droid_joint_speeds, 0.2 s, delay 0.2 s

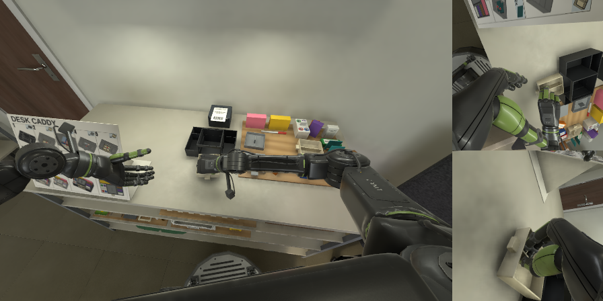R joints 58 29 -90 98 31 -36 -3, 491 15 27, 51 -2 -86, 13 99 5, 0, tips 15 40 124, 23 53 125, 5 53 125, -10 43 56, -22 42 51. L joints 53 77 -61 122 96 -51 137, 427 192 206, 28 -93 -24, -11 -28 95, 96, tips 15 12 123, 21 -106 124, 4 -106 125, -13 -107 122, -28 -104 102. Torso joints 453. Base. Head -8 50. Camera 99 -9 617, 63 -9 -77, -14 -99 0

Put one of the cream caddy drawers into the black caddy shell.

[0.05, -0.07, 0.05, -0.10, 0.14, -0.10, 0.07, 1.00, 0.000, 0.000, 0.000, 0.000, 0.000, 0.000, 0.000, 0.000, 0.000, 0.000, 0.000, 0.000, 0.000, 0.000, 0.000, 0.00, 0.00, 0.00, 0.00, 0.00, 0.00, 0.00, 0.00, 0.000, 0.000, 0.000, 0.000, 0.000, 0.000, 0.000, 0.000, 0.000, 0.000, 0.000, 0.000, 0.000, 0.000, 0.000, 0.000, 0.000, 0.000, 0.00, 0.00, 0.00]
